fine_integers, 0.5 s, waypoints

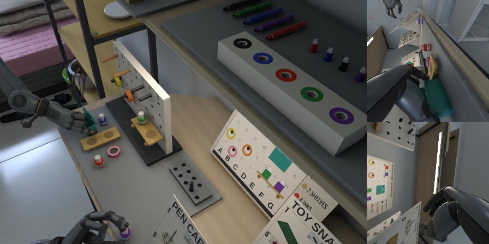R 488 -360 179, 79 -61 -1, 40 50 77, 27, tips 17 25 123, 26 69 125, 6 68 125, -13 40 67. L 511 172 52, 77 18 -62, -31 95 -11, 69, tips 16 13 122, 29 -102 125, 6 -44 75, -13 -41 66. Camera 476 -727 921, 30 62 -73, 90 -44 0
48838,-35974,17913,10994,11436,1681,2675,1681,2530,12309,2551,6889,12475,560,6821,12468,-1309,4003,6659,51101,17200,5178,-4060,21976,473,6921,1646,1290,12168,2865,-10209,12476,560,-4352,7486,-1315,-4075,6645

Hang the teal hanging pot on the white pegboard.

48833,-35984,17906,10995,11435,1682,2660,1689,2450,12308,2557,6920,12475,560,6824,12479,-1325,4016,6638,51086,17193,5220,-4065,21977,475,5618,1647,88,12368,2776,-9916,12545,560,-4354,7498,-1324,-4074,6656
